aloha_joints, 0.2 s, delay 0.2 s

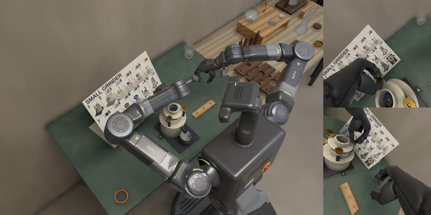R joints 128 71 -106 130 -91 62 -148, 407 -220 1002, 0 0 -100, 87 50 0, 26, tips 15 26 124, 24 67 125, 6 67 125, -10 40 66, -22 39 60. L joints 117 21 -96 115 72 -85 95, 443 0 992, 0 0 -100, -100 2 0, 12, tips 18 -33 124, 24 -60 125, 6 -61 125, -10 -40 66, -21 -39 60. Torso joints 229. Base. Camera -160 529 2078, 44 -37 -82, -65 -76 -1
[2.047, 0.364, -1.684, 2.012, 1.251, -1.478, 1.658, 0.13, 0.018, -0.033, 0.124, 0.024, -0.060, 0.125, 0.006, -0.061, 0.125, -0.010, -0.040, 0.066, -0.021, -0.039, 0.060, 2.229, 1.244, -1.845, 2.263, -1.594, 1.088, -2.591, 0.27, 0.015, 0.026, 0.124, 0.024, 0.067, 0.125, 0.006, 0.067, 0.125, -0.010, 0.040, 0.066, -0.022, 0.039, 0.060, 0.229, 0.000, 0.000, 0.000]

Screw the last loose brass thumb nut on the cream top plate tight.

[1.907, 0.578, -1.587, 1.971, 1.456, -1.041, 0.584, 0.13, 0.013, -0.033, 0.125, 0.024, -0.061, 0.125, 0.007, -0.060, 0.125, -0.010, -0.040, 0.066, -0.021, -0.039, 0.059, 2.228, 1.249, -1.845, 2.260, -1.592, 1.088, -2.598, 0.27, 0.015, 0.026, 0.124, 0.024, 0.067, 0.125, 0.006, 0.067, 0.125, -0.010, 0.040, 0.066, -0.021, 0.040, 0.059, 0.229, 0.000, 0.000, 0.000]
